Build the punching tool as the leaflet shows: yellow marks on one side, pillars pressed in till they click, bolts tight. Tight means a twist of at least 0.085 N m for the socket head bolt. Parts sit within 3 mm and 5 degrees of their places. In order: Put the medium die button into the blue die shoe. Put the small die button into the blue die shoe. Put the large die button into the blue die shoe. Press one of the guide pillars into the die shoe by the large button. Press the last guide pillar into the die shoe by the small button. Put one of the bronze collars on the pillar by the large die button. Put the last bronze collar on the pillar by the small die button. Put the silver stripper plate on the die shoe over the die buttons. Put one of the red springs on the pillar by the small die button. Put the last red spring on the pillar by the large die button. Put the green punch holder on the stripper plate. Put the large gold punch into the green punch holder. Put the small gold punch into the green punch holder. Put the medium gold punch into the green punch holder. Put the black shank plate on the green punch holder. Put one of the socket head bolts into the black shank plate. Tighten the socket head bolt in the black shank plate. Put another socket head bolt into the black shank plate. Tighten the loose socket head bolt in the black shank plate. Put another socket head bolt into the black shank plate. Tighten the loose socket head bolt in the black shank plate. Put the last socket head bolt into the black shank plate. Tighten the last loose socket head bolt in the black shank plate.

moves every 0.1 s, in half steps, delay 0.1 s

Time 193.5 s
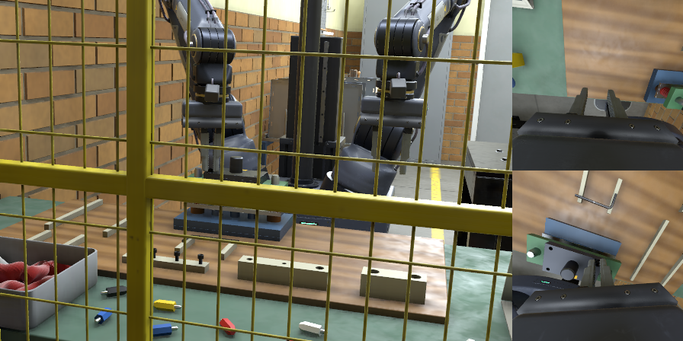C511 R482560554500600500400500506009e459468622 L563553532500600500404500526036e598468596

R500498502500618500500
R500498502500618500500
R500500502500618500500
R500500502500620500500
R498500502500620500500
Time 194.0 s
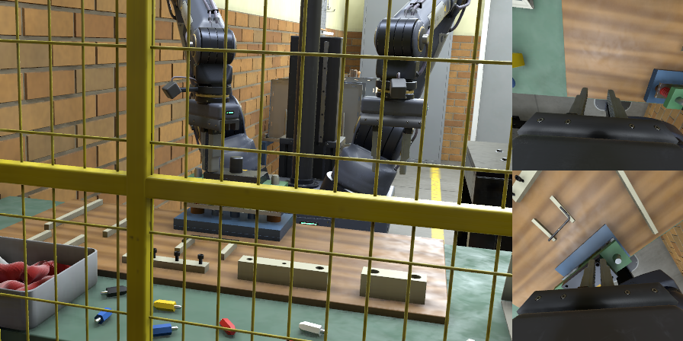C511 R482560554500600500455500589009e463467622 L563553532500600500404500526036e598468596

R498498502500616500500
R498498502500616500500
R498500502500616500500
R498500502500616500500
R498500502500610500515
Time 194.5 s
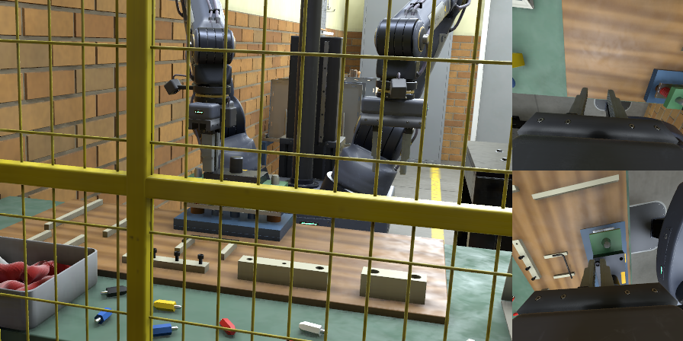C511 R482560554500600500545500589009e467466623 L563553532500600500404500526036e598468596

R498498502500572500507
hold
hold
R501498504500500500500
hold
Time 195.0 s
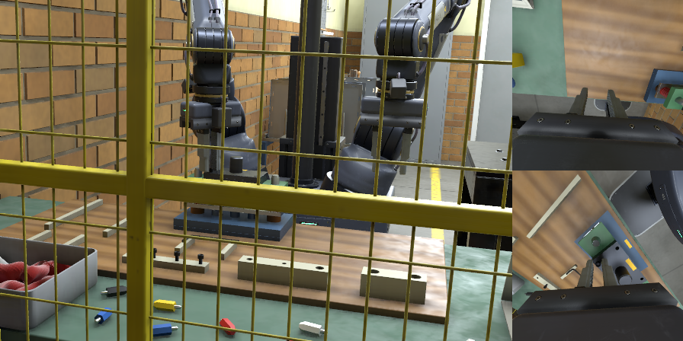C511 R481560554501600500578500563016e470465623 L563553532500600500404500526036e598468596

hold
R500500502
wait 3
R500498502498454500500
R500498502498408500500
R498498502500384500500
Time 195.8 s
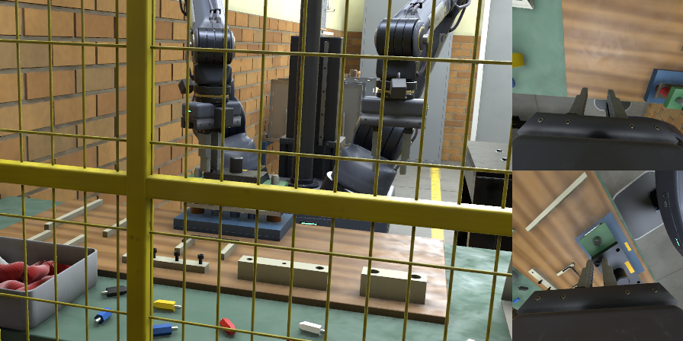C511 R482560554500600500564500577016e470465623 L563553532500600500404500526036e598468596

R498500502500382502500
R500500500500382500500
R500498502500380500500
R498498502500384500500
R500498502500384500500
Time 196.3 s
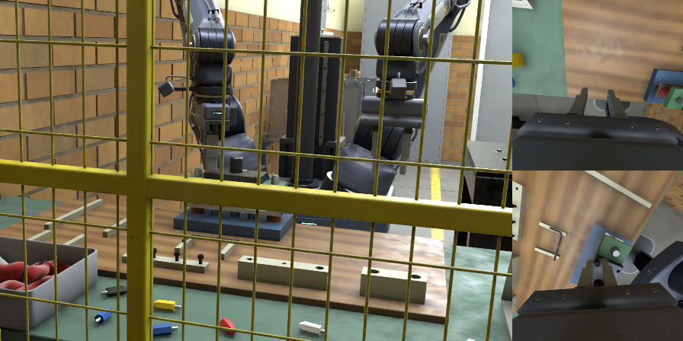C511 R482560554500600500457500590016e463467622 L563553532500600500404500526036e598468596

R500500502500382500500
R500498502500382500500
R500498502500382500500
R500498502500382500500
R500500502500382500500
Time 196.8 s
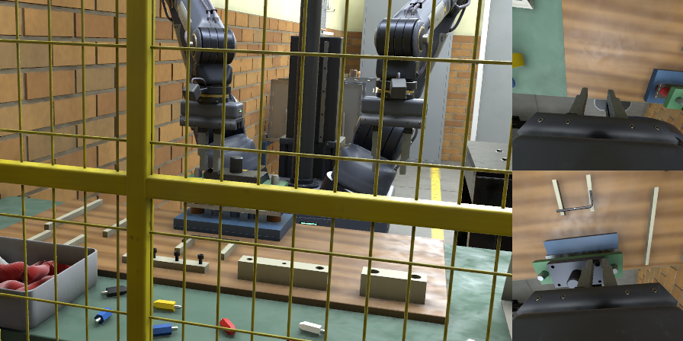C511 R482560554500600500400500508016e459468622 L563553532500600500404500526036e598468596

R500500502500384500500
R500500502500384500500
R500500502500384500500
R498498502500382500500
R498498502500382500500
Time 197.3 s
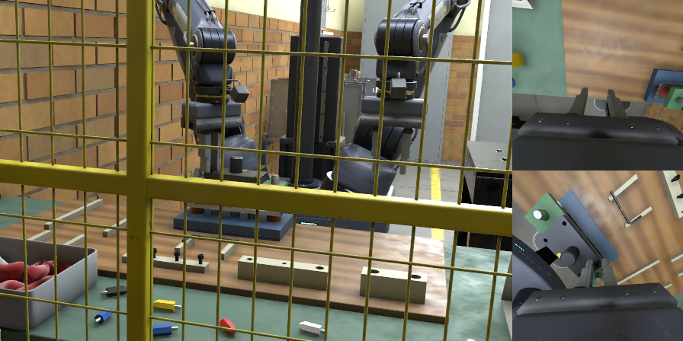C511 R482560554500600500443500418016e454470621 L563553532500600500404500526036e598468596

R500498502498384500500
R500500502498382500500
R500500502500384500500
R500500502500384500500
R500498502500384500500
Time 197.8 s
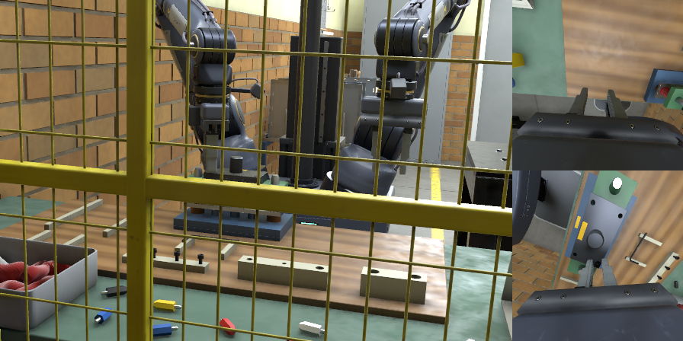C511 R482560554500600500531500405016e451471620 L563553532500600500404500526036e598468596

R498498502500380500500
R500498502500384500500
R500500502500392500500
R500500502500428500500
R500498502498470500500
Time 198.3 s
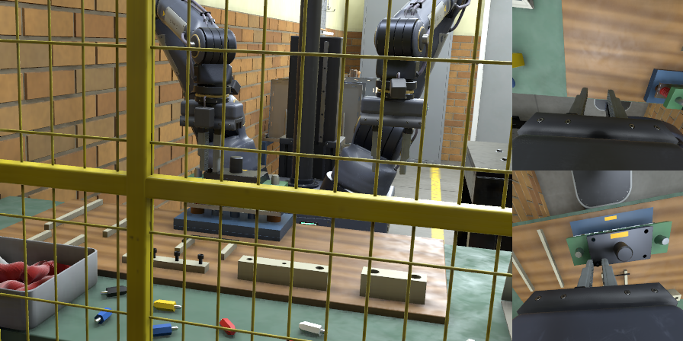C511 R482560554500600500597500477016e446474618 L563553532500600500404500526036e598468596

R500498502
R500498502500500500484
hold
hold
hold
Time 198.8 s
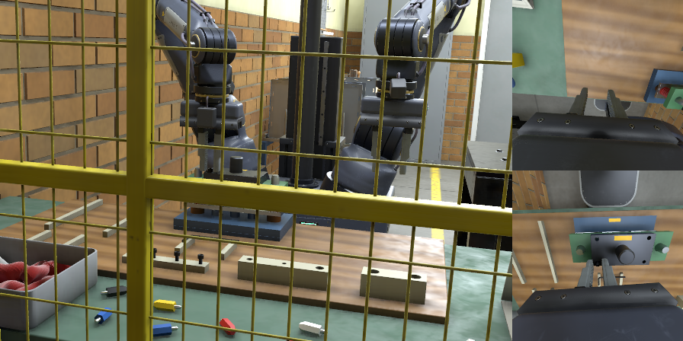C511 R482560554500600500598500480016e446474618 L563553532500600500404500526036e598468596

hold
hold
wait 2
R501500504500546500500
R501500504500592500500
R501500504500614500500
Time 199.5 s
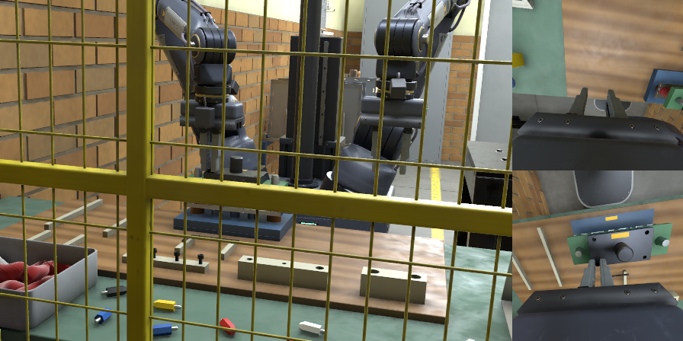C511 R482560554500600500588500452009e447473619 L563553532500600500404500526036e598468596

R500500502500618500500
R500500502500616500500
R500500502500618500500
R500500502500618500500
R500500502500618500500
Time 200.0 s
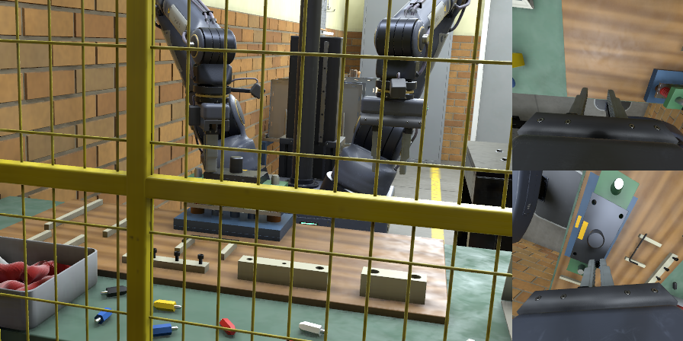C511 R482560554500600500502500400009e452471620 L563553532500600500404500526036e598468596

R500500502500616500500
R500500502500620500500
R500500502500616500500
R500500502500618500500
R500500502500616500500
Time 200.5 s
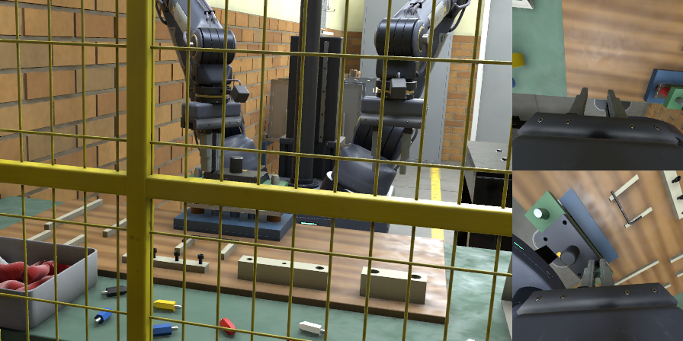C511 R482560554500600500416500446009e456469621 L563553532500600500404500526036e598468596

R500500502500620500500
R500500502500618500500
R500500502500620500500
R500500502500616500500
R500500502500616500500
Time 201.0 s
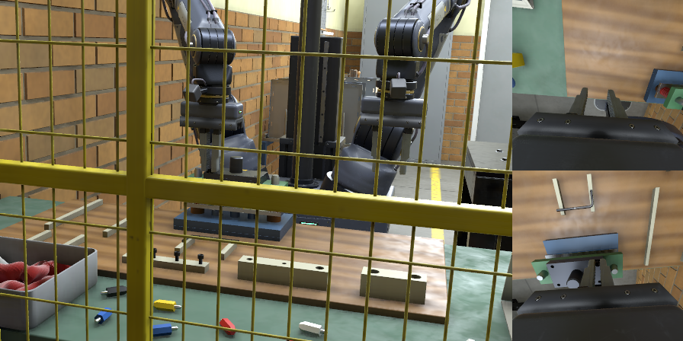C511 R482560554500600500412500547009e461468622 L563553532500600500404500526036e598468596

R498500502500616500500
R498500502500616500500
R498500502500618500500
R498500502500620500500
R498500502500618500500
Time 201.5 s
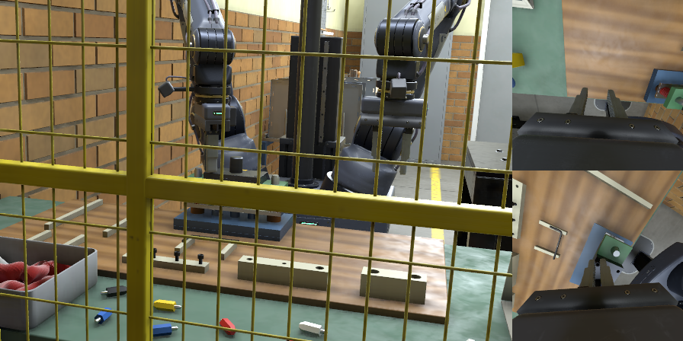C511 R482560554500600500494500600009e465466623 L563553532500600500404500526036e598468596

R498500502500618500500
R498500502500618500500
R498500502500612500514
R498500502500570502507e508500499
R498500502500526502500
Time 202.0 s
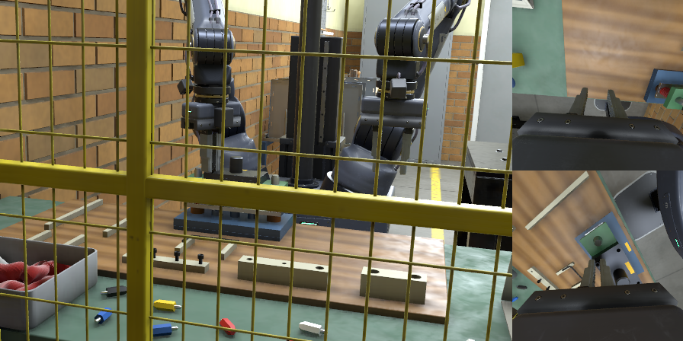C511 R482560554501600500574500567010e470465623 L563553532500600500404500526036e598468596

R500498502500504500500
hold
hold
hold
hold
R500500502500454500500
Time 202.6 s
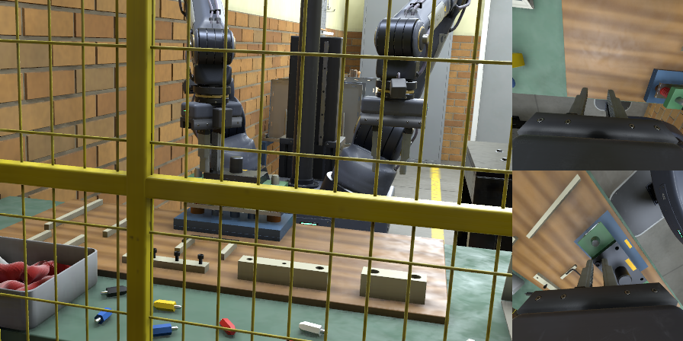C511 R482560554500600500578500563016e469466623 L563553532500600500404500526036e598468596

R500500502500408500500
R498498502500386500500
R498498502500384500500
R500498502500384500500
R500498502500384500500
